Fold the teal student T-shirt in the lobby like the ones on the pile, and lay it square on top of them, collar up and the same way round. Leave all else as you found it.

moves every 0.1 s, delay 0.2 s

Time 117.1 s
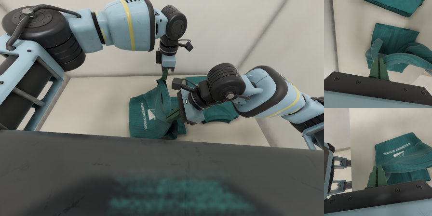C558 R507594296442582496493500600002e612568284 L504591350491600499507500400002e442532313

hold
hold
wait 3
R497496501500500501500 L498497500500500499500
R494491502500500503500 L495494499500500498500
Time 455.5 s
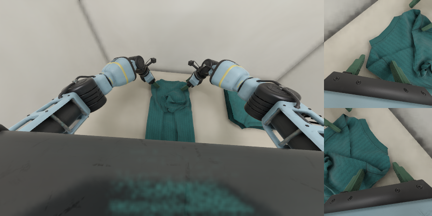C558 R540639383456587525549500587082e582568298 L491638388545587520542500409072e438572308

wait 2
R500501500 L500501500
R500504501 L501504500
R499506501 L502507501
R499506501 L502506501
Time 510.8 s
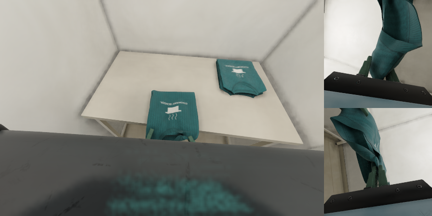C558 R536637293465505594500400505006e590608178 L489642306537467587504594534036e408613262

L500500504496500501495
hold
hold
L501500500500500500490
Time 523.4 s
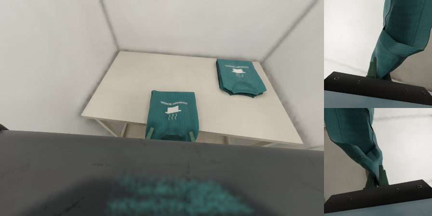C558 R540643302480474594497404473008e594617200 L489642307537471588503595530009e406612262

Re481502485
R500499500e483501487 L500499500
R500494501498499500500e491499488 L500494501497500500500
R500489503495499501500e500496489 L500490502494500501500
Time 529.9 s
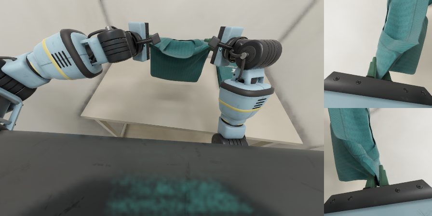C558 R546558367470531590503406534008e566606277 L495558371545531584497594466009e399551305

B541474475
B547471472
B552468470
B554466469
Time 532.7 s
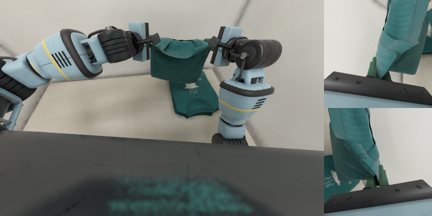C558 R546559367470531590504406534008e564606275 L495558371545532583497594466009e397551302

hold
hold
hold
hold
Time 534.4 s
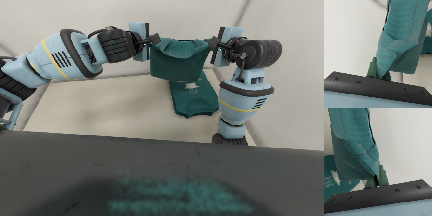C558 R546559367470531590504406534008e564606275 L495558371545532583497594466009e397551302

hold
R504500504 L504500503
R509500508500499500500 L509500506500499500500
R512500511500498500500 L512500507500498500500
R514500513500498500500 L513500508500498500500
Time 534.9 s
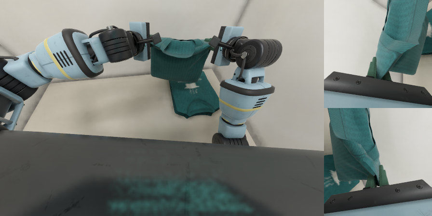C558 R548559369469531590503406534008e566605276 L497558373545532584497594466009e399551303

R515500515501498500500 L513500510500498500500
R515499516501498500500 L514500511500498500500
R515500517500498500500e507492508 L515500512501497500500
R514501518500498500500 L515501514501497500500
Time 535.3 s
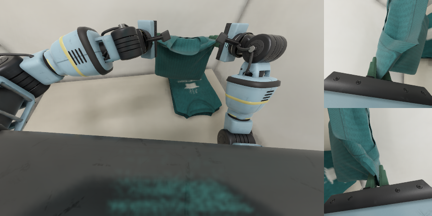C558 R554559375466531589502406533008e571602278 L502558377542532585498594466009e407552307

R514501520500498500500 L514502515500498500500
R515501522501498499500 L513501515500498500500
R513501522501497499500 L513501516500497500500
R512502522500497500500e506487510 L513501517500497500500
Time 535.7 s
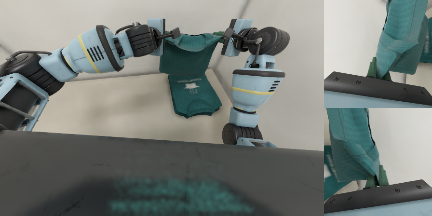C558 R560559384463531588500406533008e575598282 L509559384539531587500594467009e416552310

R512501523500498500500e504486511 L512501517501497500500
R510502523501498500500e505485511 L510502517501497500500
R509502523501498500500e505484510 L509503517500497499500
R508502523501498500500e505483511 L508503517500498499500
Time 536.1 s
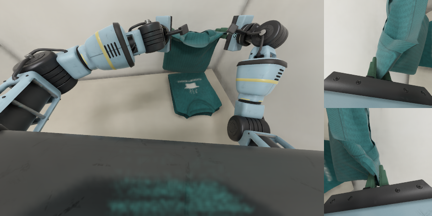C558 R565560394460530586499405533008e577591287 L514559391534530589501595467009e425552312

R507504522501498499500e504484511 L506504516501498500500
R506506521500498499500e502484510 L505506517501498500500
R505505521500498500500 L505505517501498500500
R504506520501498500500 L504506516500498500500
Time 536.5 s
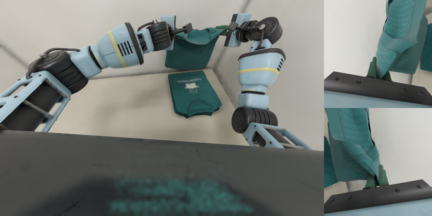C558 R568562404457530585497405532008e579584292 L517561399532529590503595468009e432553312

R503507518 L503507514500498500500
R502506516500499500500 L502506513
R501505515500499500500 L501505512501499500500
R501504512 L500504510
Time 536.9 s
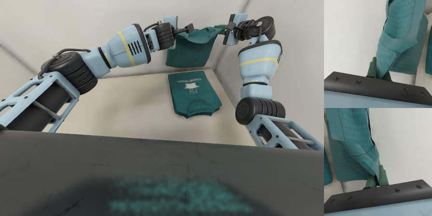C558 R570565413454529584496405531008e580576296 L519564406529529591504595469009e439553313

R500502507 L500503505500499500500
hold
hold
R500500499 L500499500
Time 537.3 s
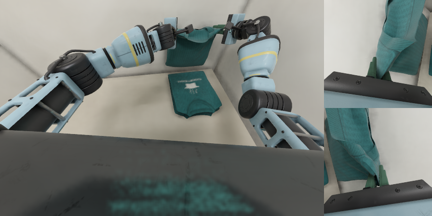C558 R570566416454529584496405531008e580572298 L519566409528528592504595469009e441554312

hold
hold
hold
hold
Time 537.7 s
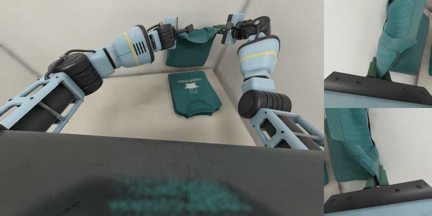C558 R570566416454529584496405531008e580572298 L519565409528528592504595469009e441554312

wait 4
R501503498 L501503498
R502506495 L502506496
R503508493 L502509494499500499500
R503508493 L502509493
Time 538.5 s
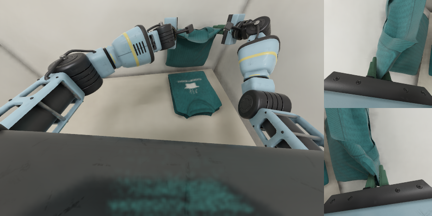C558 R570567416454529584496405531008e580574297 L519566408528529592504595469009e441555312

R503510493 L503509493
R503511492499500500500 L504511492e498503500
R503512491e499513493 L504512491499501500500e497503499
R503512490e498514492 L502511491
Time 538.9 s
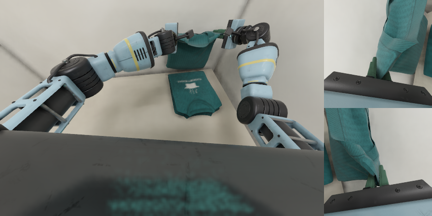C558 R571571412454529584496405531008e581579294 L520571405529529591505595468009e441557312

R502512489499500500500 L502512489499500500500
R502514488498500499500 L502515488498500500500
R503513488498500499500 L503513487498500500500
R503513487498500500500 L503513487498500500500
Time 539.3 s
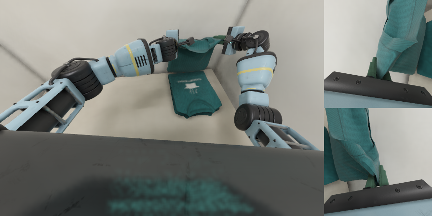C558 R573577408455531583496406533008e581586290 L522576400529530591504594467009e439560311

R502514486498500500500 L502515486497500499500
R501514486497500500500 L502514486497500499500
R501514486497500500500 L502513486497500500500
R503513486498500500500 L502514485497500500500
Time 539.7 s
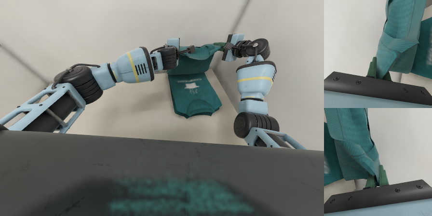C558 R574582402455534583495407536008e582592286 L522582395529533590505593464009e437564310

R503514486498500499500e499513489 L502514486
R502514486498500499500 L502514486498500500500
R501514487498500500500 L502514487
R503513488498500500500 L502512488498500499500
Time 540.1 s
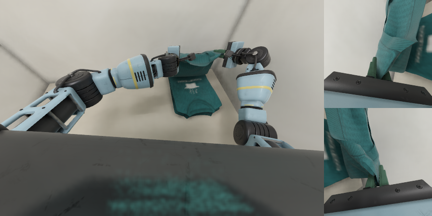C558 R574589396455537581495408539008e582598280 L523588388529536588505592461009e436568309

R503512488498500500500 L502512488498500499500
R502511488498500500500 L502511489498500500500
R501511489498499500500 L502511489498500500500e500502499
R502510490498500500500 L503510489498500500500
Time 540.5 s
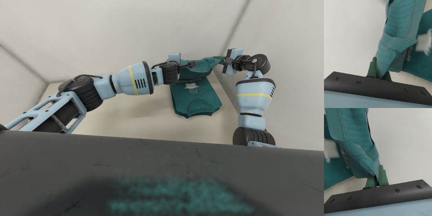C558 R575594390455539580495409542008e583602276 L524594383530538587506591458009e436571308

R502509491 L502509491498500500500
R501509491499500500500 L502509492
R501507493499499500500e498505495 L501508493499500500500
R501506494498500500500 L501506493499500499500
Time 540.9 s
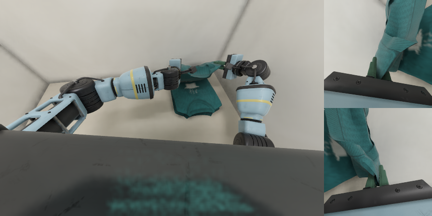C558 R576599386455541579495410544008e584605272 L525598379530541586506590456009e436573307

R500504496 L501504496
L500501499499500500500
hold
hold
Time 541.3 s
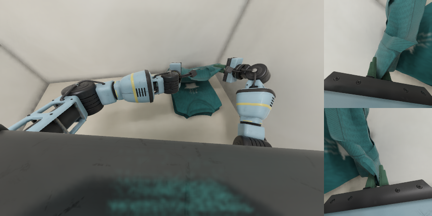C558 R576601383455543579495411545008e584606271 L526600376530541586506589455009e436574307

hold
hold
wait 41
R501503496 L500503496
R501506492 L501506492
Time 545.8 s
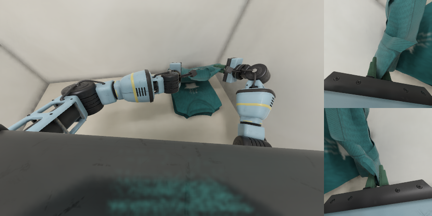C558 R576601383455543579495411545008e583606271 L526600376530542586506589455009e436574307

R502508490499500499500 L501508490499500500500
R502508489 L502509488
R503511487499500500500 L502511487499500500500
R503513486498500500500 L502513486498500500500
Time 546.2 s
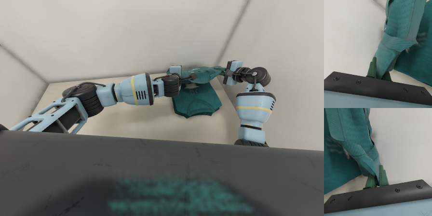C558 R577604379456544578494411546008e584609267 L526604372530542586506589454009e435576306

R503513486 L503513486
R502513485499499500500e498508486 L503514485498500499500
R502515484498499500500 L503514484
R502515484498500500500 L503514484498500500500
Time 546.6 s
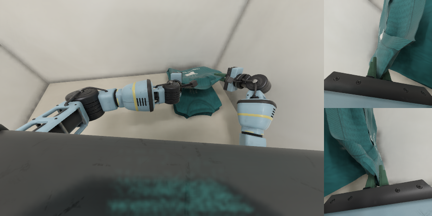C558 R578610373455545577494412548008e584612261 L527610366530544584506587452009e435581304

R503516484498500500500 L503516484
R503516484 L503515484499500500500
R502515484499500500500 L502516484498500500500e501507496
R502515485498500500500 L502514485
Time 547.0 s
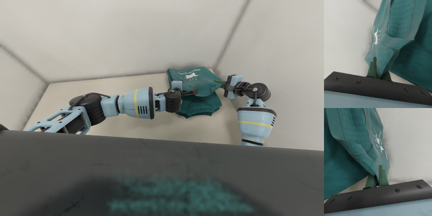C558 R580617366455547576494413550008e585616253 L529616359530546584506586450009e436585301

R502514486 L502514486
R502514487499500500500e497506487 L502514487498500499500
R502512489499500500500e496505489 L502512489
R501511490 L502511490
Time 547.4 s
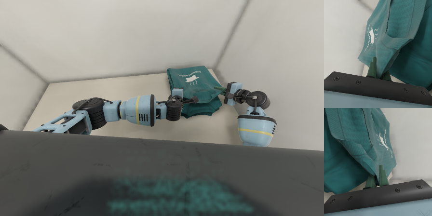C558 R580623359455548575494414551008e584618247 L529622353530547583507585449009e436588299

R501510491499500499500 L502510491499500500500
R501509492 L501508492
R501504496499500500500 L500505495
hold
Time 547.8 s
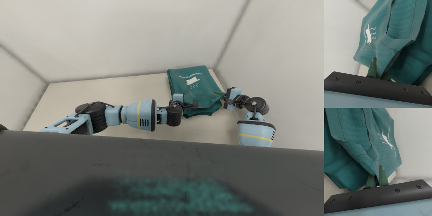C558 R581627355456549575493415552008e584620243 L530627349530548582507585448009e437591297

hold
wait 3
R500501499
R500502497 L500502499
R500502496500501500500 L500503497499501500500
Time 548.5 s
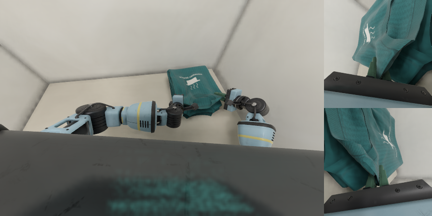C558 R581628355456550575493415553008e584620242 L530627348530548582507585448009e437591297

R500503495 L500504496
R500503495 L500503496
R500503495 L500503496500501500500
R500503495500501500500 L500503496
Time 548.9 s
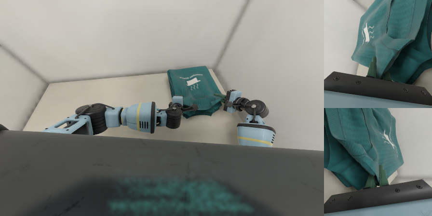C558 R581629353456550575494415552008e584620240 L530629347531549582507585447009e437592296

R500504495 L500504496
R500504496 L500504496
R500503496499501500500 L500504496499501500500
R500504495 L500504496
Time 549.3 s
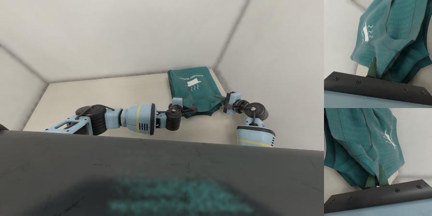C558 R581630351457549576494415552008e583621238 L530630346532548582506585448009e436593296

hold
hold
hold
hold
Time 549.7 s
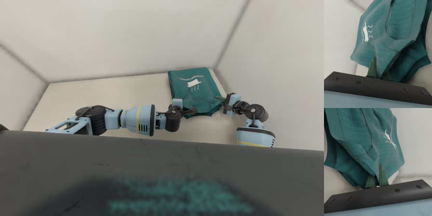C558 R581631350458549576495415552008e583621237 L530630345532548582506585448009e436593295

R500502499
hold
R500500499 L499501499
R500498499499500500511 L499498499499500500515
R500496501 L500496500499500500510
R500496502500500500516e498499505 L500496502499500501515
R500495503 L500497503
R500496502 L500495504500500500500
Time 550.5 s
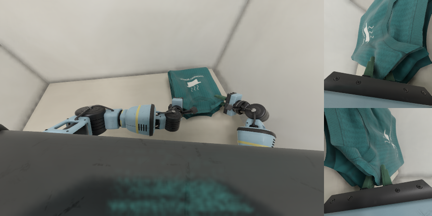C558 R581629351458549576495415552025e583621237 L530629345532548581506585447019e436593296

R500496503 L499496503
hold
R500500498 L500499499
R501500495 L500500496e500498502
